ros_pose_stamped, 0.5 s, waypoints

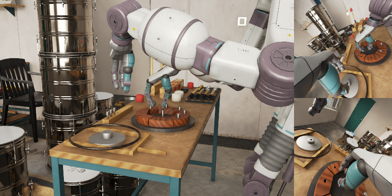R 476 151 102, 0 0 -100, 100 2 0, 25, tips 22 35 153, 34 80 155, 9 81 154. L 520 401 215, 0 0 -100, -64 76 0, 50, tips 21 -23 153, 29 -93 154, 6 -93 154. Camera 103 1283 390, 34 -91 -22, -94 -35 1
right_pose: {position: {x: 0.4760, y: 0.1508, z: 0.1017}, orientation: {x: 0.699, y: 0.715, z: -0.003, w: 0.000}}
right_gripper: {position: 0.0247}
right_thumb: {thumb_x: 0.0215, thumb_y: 0.0354, thumb_z: 0.1529}
right_index: {index_x: 0.0337, index_y: 0.0804, index_z: 0.1547}
right_middle: {middle_x: 0.0089, middle_y: 0.0805, middle_z: 0.1544}
left_pose: {position: {x: 0.5201, y: 0.4006, z: 0.2152}, orientation: {x: 0.343, y: -0.939, z: 0.002, w: 0.001}}
left_gripper: {position: 0.0499}
left_thumb: {thumb_x: 0.0214, thumb_y: -0.0228, thumb_z: 0.1529}
left_index: {index_x: 0.0294, index_y: -0.0930, index_z: 0.1543}
left_middle: {middle_x: 0.0055, middle_y: -0.0932, middle_z: 0.1543}

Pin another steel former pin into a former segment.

right_pose: {position: {x: 0.6673, y: 0.1566, z: 0.0924}, orientation: {x: 0.699, y: 0.715, z: 0.000, w: 0.001}}
right_gripper: {position: 0.0246}
right_thumb: {thumb_x: 0.0213, thumb_y: 0.0352, thumb_z: 0.1529}
right_index: {index_x: 0.0342, index_y: 0.0811, index_z: 0.1546}
right_middle: {middle_x: 0.0089, middle_y: 0.0804, middle_z: 0.1545}
left_pose: {position: {x: 0.5200, y: 0.4006, z: 0.2151}, orientation: {x: 0.343, y: -0.939, z: 0.002, w: 0.001}}
left_gripper: {position: 0.0501}
left_thumb: {thumb_x: 0.0216, thumb_y: -0.0226, thumb_z: 0.1529}
left_index: {index_x: 0.0294, index_y: -0.0924, index_z: 0.1543}
left_middle: {middle_x: 0.0053, middle_y: -0.0937, middle_z: 0.1543}
